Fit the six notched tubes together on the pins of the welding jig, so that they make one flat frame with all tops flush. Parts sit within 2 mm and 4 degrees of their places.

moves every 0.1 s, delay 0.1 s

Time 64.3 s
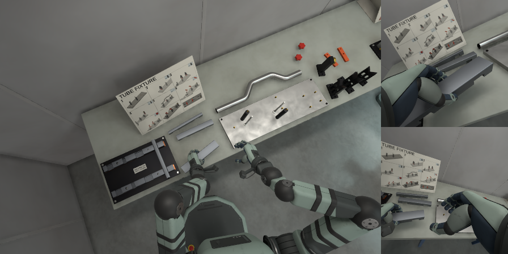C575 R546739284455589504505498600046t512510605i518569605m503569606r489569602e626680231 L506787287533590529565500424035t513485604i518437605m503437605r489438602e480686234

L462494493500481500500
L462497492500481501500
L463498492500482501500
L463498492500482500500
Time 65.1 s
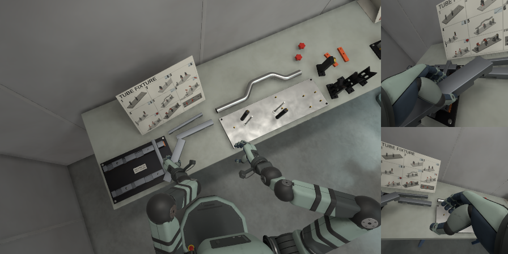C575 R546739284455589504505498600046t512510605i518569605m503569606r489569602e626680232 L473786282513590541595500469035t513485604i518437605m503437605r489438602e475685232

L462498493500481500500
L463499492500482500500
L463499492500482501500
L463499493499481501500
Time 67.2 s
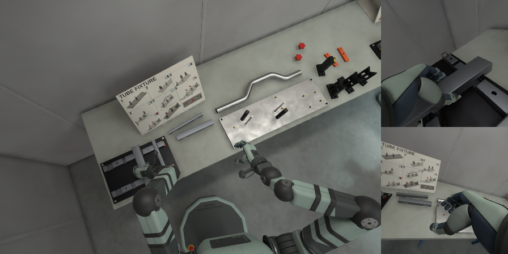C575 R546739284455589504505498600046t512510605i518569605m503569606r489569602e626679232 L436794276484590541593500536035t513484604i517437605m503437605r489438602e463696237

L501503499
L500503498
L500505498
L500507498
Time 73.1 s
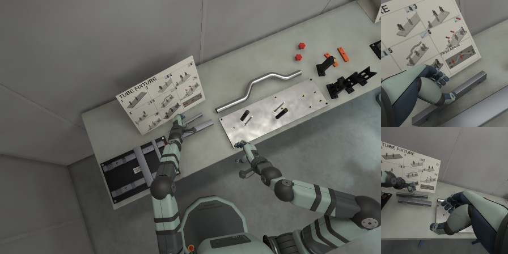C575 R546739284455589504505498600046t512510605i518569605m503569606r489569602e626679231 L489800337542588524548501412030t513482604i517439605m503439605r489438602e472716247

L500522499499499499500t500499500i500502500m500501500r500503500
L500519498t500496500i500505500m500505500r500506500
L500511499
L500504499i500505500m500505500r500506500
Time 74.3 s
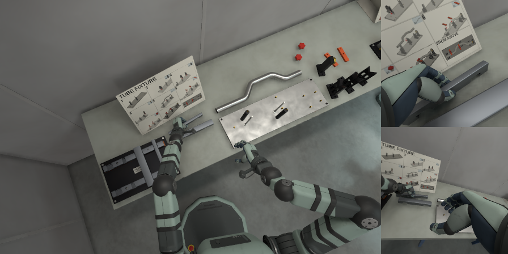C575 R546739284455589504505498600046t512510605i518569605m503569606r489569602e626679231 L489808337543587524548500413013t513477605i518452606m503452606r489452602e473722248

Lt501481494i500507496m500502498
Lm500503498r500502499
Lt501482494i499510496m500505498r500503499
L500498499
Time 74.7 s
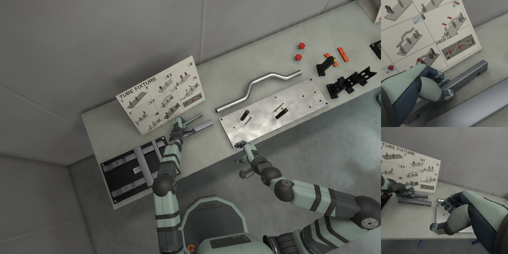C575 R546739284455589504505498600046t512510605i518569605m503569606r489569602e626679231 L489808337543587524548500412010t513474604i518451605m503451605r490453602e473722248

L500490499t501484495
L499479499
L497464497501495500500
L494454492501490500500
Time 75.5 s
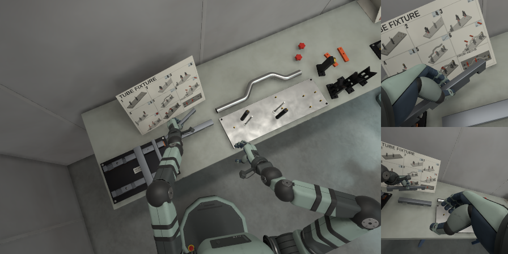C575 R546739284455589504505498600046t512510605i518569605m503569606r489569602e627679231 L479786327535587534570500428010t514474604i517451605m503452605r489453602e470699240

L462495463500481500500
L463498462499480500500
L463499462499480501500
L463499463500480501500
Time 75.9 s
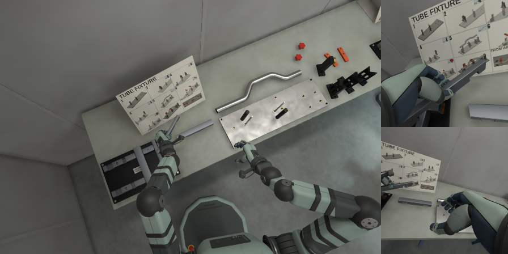C575 R546739284455589504505498600046t512510605i518569605m503569606r489569602e626679232 L463785312524587542587500451010t514474604i517451605m503452605r489453602e465692235

L463499463500481500500t500483494r500503499
L463499463499481500500
L463499463499481500500
L463499463500480501500
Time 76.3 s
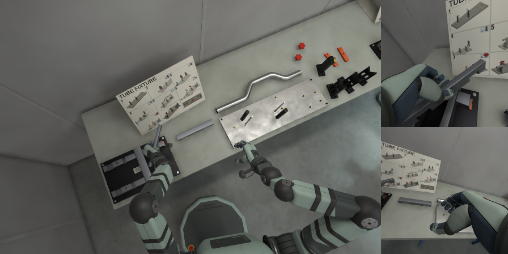C575 R546739284455589504505498600046t512510605i518569605m503569606r489569602e626679232 L447785297511588547597500477010t513474604i517451605m503452605r489454602e460689231

L464499463500480501500
L464499463499480500500
L464499463499481500500
L463500463499481500500
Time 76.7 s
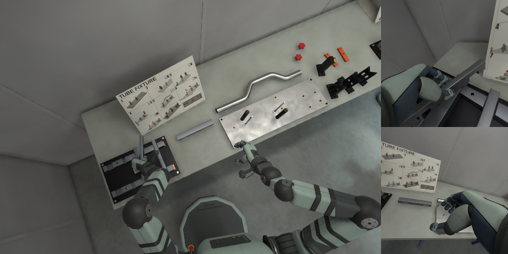C575 R546739284455589504505498600046t512510605i518569605m503569606r489569602e626679232 L432785282497588548600500506010t513474604i517451605m503452605r489454602e456687227

L466502466500482501500
L470503470500484501500t499484494r501503499
L477507476499486500500
L483509482499489500500
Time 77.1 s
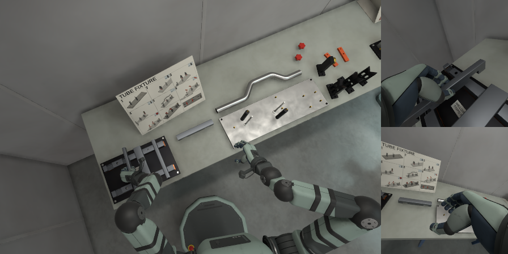C575 R545739284455589504505498600046t512510605i518569605m503569606r489569602e626679232 L418788269486588545596500529010t513474604i517451605m503452605r489454602e451689225

L491510490500494500500
L497508495500497500500
L500504498
hold
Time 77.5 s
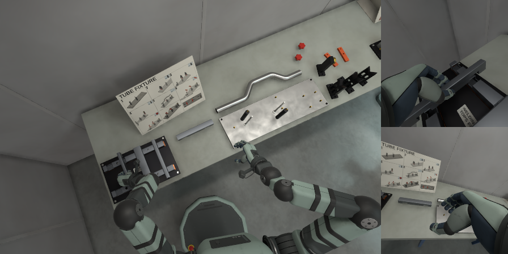C575 R545739284455589504505498600046t512510605i518569605m503569606r489569602e626679232 L415792267483588544594500535010t513474604i517451605m503452605r490454602e450692227

hold
hold
hold
L501501500500501502500
L502505500500502503500
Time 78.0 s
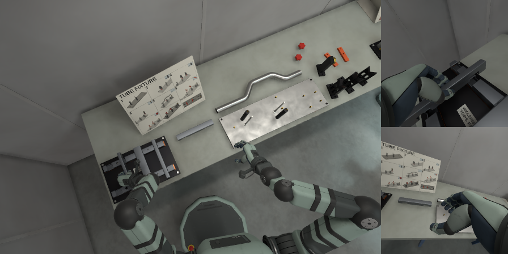C575 R545739284455589504505498600046t512510605i518569605m503569606r489569602e626679232 L416792267483588544594501535010t513474604i517451605m503452605r490454602e450692228

L502507500500503503500
L501506500500502503500
L500504499500501502500
L501503499
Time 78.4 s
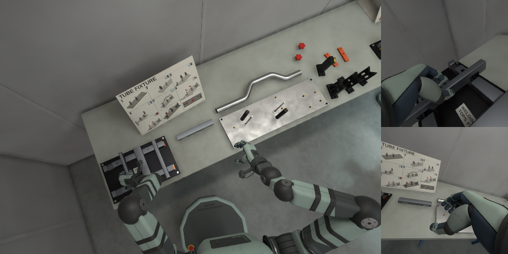C575 R546739284455589504505498600046t512510605i518569605m503569606r489569602e626679232 L416795268481588544595505532010t513474604i517451605m503452605r490454602e452695231

L500504499
L501506499
L500507498
L501507499
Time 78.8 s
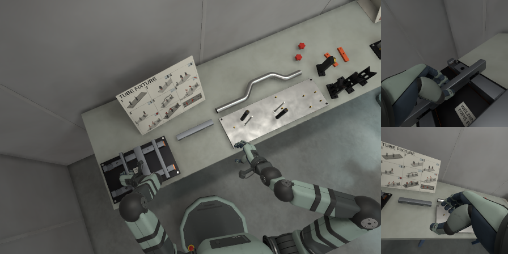C575 R546739284455589504505498600046t512510605i518569605m503569606r489569602e626679232 L416798268481588544595505532010t513474604i517451605m503452605r490454602e452697232

L500506499
L501505499t498484495r500504498
hold
hold
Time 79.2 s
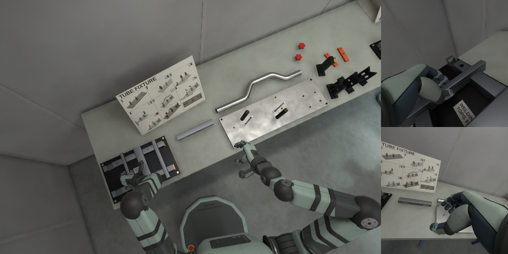C575 R546739284455589504505498600046t512510605i518569605m503569606r489569602e626679232 L416800268481588544595505532010t513474604i517451605m503452605r489454602e451700234

L501499499
hold
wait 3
L502499499
hold
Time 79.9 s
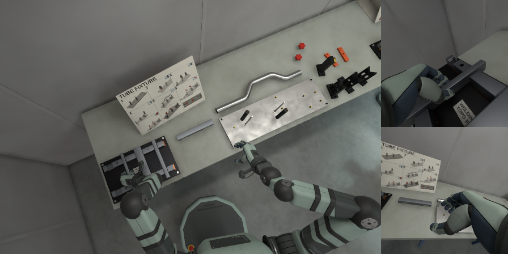C575 R545739284455589504505498600046t512510605i518569605m503569606r489569602e626679232 L416800268481588544595505532010t513474604i517451605m503452605r489454602e452700234

hold
L502501499
L502504499
L501505499
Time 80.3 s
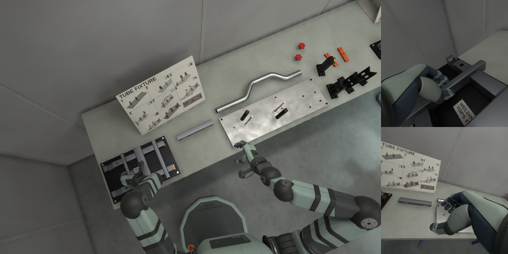C575 R545739284455589504505498600046t512510605i518569605m503569606r489569602e626679232 L416801268481588544595505532010t513474604i517451605m503452605r489454602e452701234

L501505499t499488496i500508497m501503499r501503499
Lt500496499i500503499m500501500r500501500
L502499499t500501500i500499500m500499500r500499500
hold
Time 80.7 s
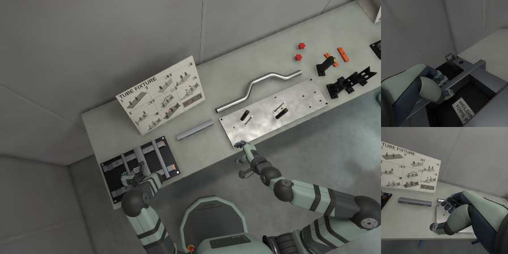C575 R546739284455589504505498600046t512510605i518569605m503569606r489569602e626679232 L416803267481588544595505532011t513475604i517450606m503451606r489453602e452702235

Lt499501500r500499500
Li500500499m500499500
Lt500503500i500498500m500497500r500497500
Lt500506500i500492499m500491499r500490500
Lt500508500i500488499m500489499r500488499
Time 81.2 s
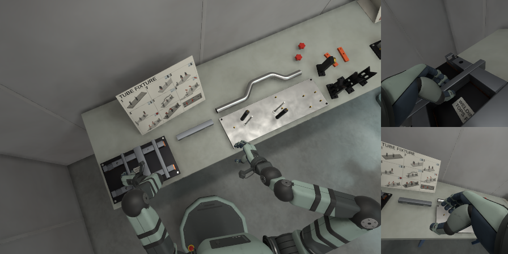C575 R546739284455589504505498600046t512510605i518569605m503569606r489569602e626679232 L416803268481588544595505532019t513478604i517446605m503447605r489449603e452702235

L500499499t500505500i500492500m500492500r500490499
Lt500502500
L500496499t500501500m500498500r501497500
L500489499t500504500i500497500m500496500r501495500
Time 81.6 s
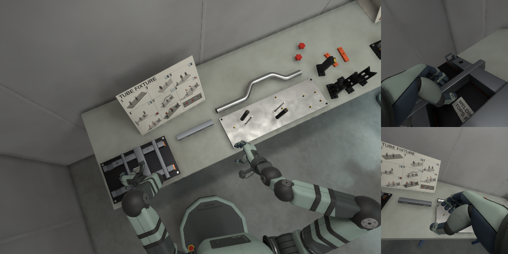C575 R546739284455589504505498600046t512510605i518569605m503569606r489569602e626679232 L416802268481588544595505532032t512483604i517438605m503439605r489439602e452701235

L503481501500502500500t500507500i500493500m500493500r500492501
L511473506500508500500
L521472513500513500500r500496500
L530480520500516500500
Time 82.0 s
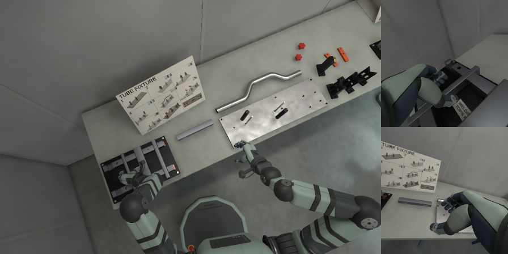C575 R546739284455589504505498600046t512510605i518569605m503569606r489569602e626679232 L421793271485588546597505522045t512489604i517431605m503432605r489431602e453693230

L536489525500518499500
L538496526500519499500
L538498526500519499500
L538499526500519500500
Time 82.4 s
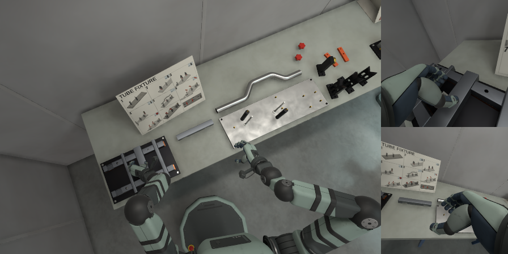C575 R546739285455589504505498600046t512510605i518569605m503569606r489569602e626679232 L437790282499588548600504495046t512490604i517431605m503432605r490431602e459690231

L538499526500518500500
L539500526500518499500
L538500526500519499500
L538500527500519499500
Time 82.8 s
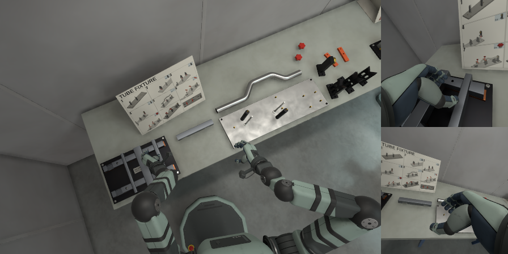C575 R546739284455589504505498600046t512510605i518569605m503569606r489569602e626679232 L453790293512588546595504469046t512490604i517431605m503432605r490431602e464690233

L537499527500519500500
L538499527500519500500
L538499526500518499500
L539499526499518499500
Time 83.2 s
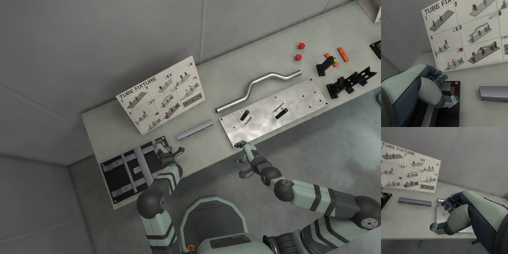C575 R546739284455589504505498600046t512510605i518569605m503569606r489569602e626679232 L470790305524588541583503445046t512490604i517431605m503432605r490431602e467692236

L539499527499519500500
L538499527500519500500
L538500526500518499500
L538502526500518499500
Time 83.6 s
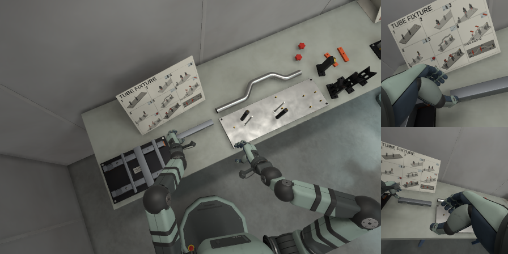C575 R546739284455589504505498600046t512510605i518569605m503569606r489569602e626679232 L486790317534589532565502424046t512490604i517431605m503432605r490431602e472696239

L536505526500518500500
L533509524500517500500
L527513519500515500500
L516514510500511500500
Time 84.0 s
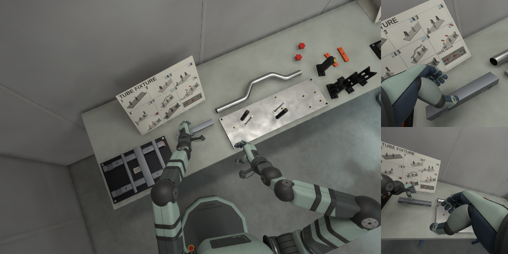C575 R546739284455589504505498600046t512510605i518569605m503569606r489569602e626679232 L501794327540589522545502411046t512490604i517431605m503432605r490431602e476704244

L506511503500507499500
L501505500
hold
hold
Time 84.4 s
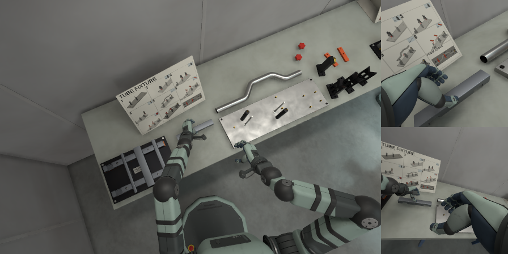C575 R546739284455589504505498600046t512510605i518569605m503569606r489569602e626679231 L503797328542589519539502408046t512490604i517431605m503432605r490431602e476708245

hold
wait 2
L498499499
L497499498
hold
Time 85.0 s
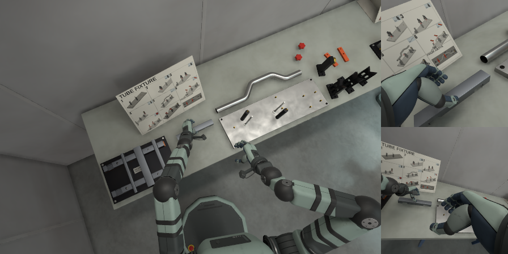C575 R546739284455589504505498600046t512510605i518569605m503569606r489569602e626679231 L502797328542589519539502408046t512490604i517431605m503432605r490431602e476708245

hold
hold
L501506499
L503513498499500500500
L503520498
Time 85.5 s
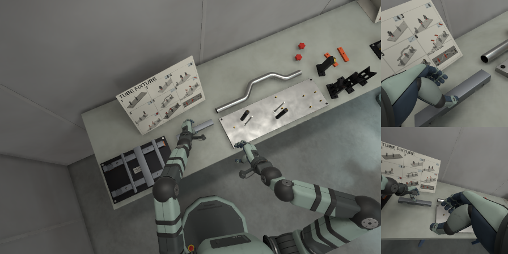C575 R546739284455589504505498600046t512510605i518569605m503569606r489569602e626679231 L502799328542589519539501408046t512490604i517431605m503432605r490431602e476710246

L501522498t500497500i500502500m500502500r500502500
L499519498t500494500i500505500m500505500r500505500
L499512498
L500505499t500495500i500505500m500505500r500505500
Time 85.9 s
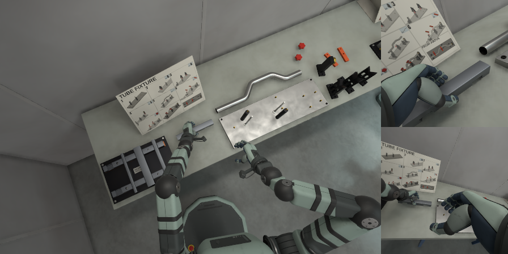C575 R546739285455589504505498600046t512510605i518569605m503569606r489569602e626679231 L503807328542589518539501408039t512486604i517434605m503435605r490434602e477716248

Lt500496500i500505500m500505500r500505500
Lt500496500i500505500m500505500r500505500
Lt500496500i500505500m500505500r500505500
Lt500501500i500505500m500505500r500505500
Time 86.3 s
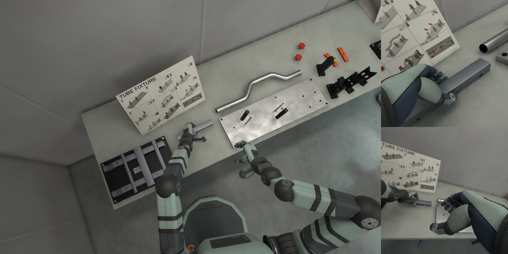C575 R546739284455589504505498600046t512510605i518569605m503569606r489569602e626679231 L503808328542589519539501408029t512482605i517440605m503441605r490440602e477716248

Li500505500m501500500r500505500
Lt501493498i500503499m501501499r500505500
Lt501483496i500506498m500502499
Lt502477494i500509497m500505498r500503499
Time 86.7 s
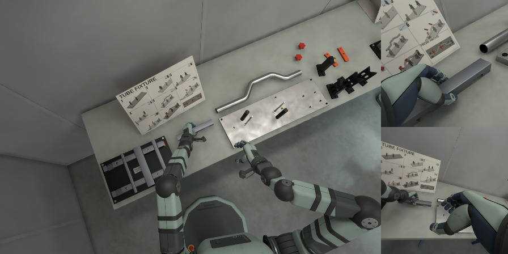C575 R546739284455589504505498600046t512510605i518569605m503569606r489569602e626679231 L503808328542589519539501408027t513482604i517443605m504442605r489444602e477716248

Lt502479494r500504499
L499499499i500510497m500506498
L499498499
L499490499
L499480499500498499500
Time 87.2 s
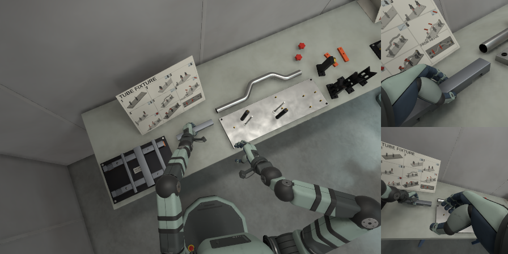C575 R546739284455589504505498600046t512510605i518569605m503569606r489569602e626679231 L503808328542589518539501408025t513480604i518443605m503443605r489444602e477715247

L497464498500495499500
L493453493500491500500
L481454486500487500500t500481494
L470465478500484500500
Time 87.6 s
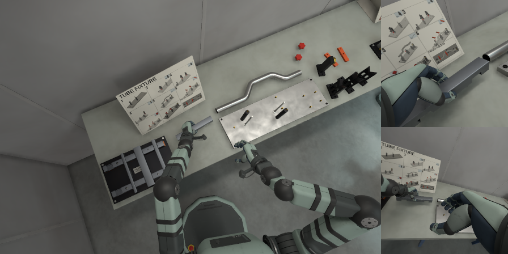C575 R546739285455589504505498600046t512510605i518569605m503569606r489569602e626679231 L501793326541588522547500412025t514480604i518442605m503443605r489444602e476701243

L461479473500483500500
L457488471500483500500
L455495469500483500500
L455497469500483501500
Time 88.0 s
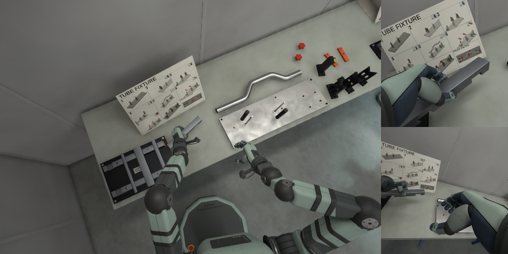C575 R546739284455589504505498600046t512510605i518569605m503569606r489569602e626679232 L484786316534588532568500426025t513480604i518442605m503443605r489444602e469691236

R500499498 L456498469500483501500
L457498469500483500500
L456499469500482500500
L456499470500482500500t499481495r501505498
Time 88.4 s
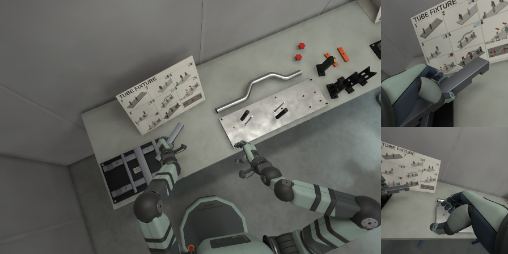C575 R546739284455589504505498600046t512510605i518569605m503569606r489569602e626679231 L466785303525588539584500445025t513480604i518442605m503443605r489444602e463687231

L457499470500483501500
L457498470500483501500
L457499469499483500500
L457498469499483500500r500503499
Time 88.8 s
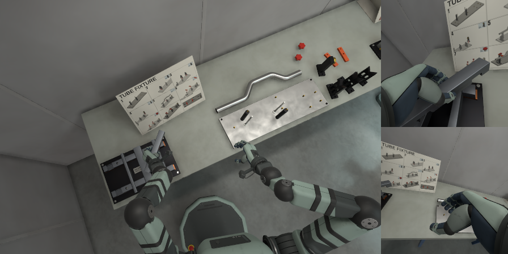C575 R546739284455589504505498600046t512510605i518569605m503569606r489569602e626679231 L447786291514588544595501468025t512481604i517443605m503443605r490445602e456686226

L457499469500483500500
L457498470500483501500
L457498470500483501500
L457498470499482501500e482503489
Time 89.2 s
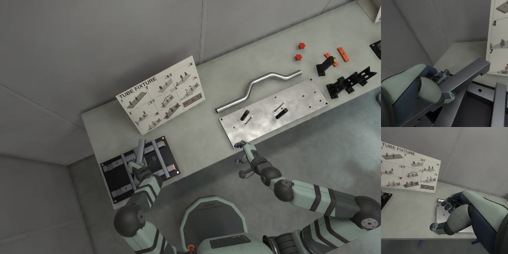C575 R546739284455589504505498600046t512510605i518569605m503569606r489569602e626679231 L428785278503589546600501492025t512481604i517443605m503443605r489444602e450685222

L457499470499482500500e481504489
L458500471500483500500
L461501472500484500500
L465503475500485501500
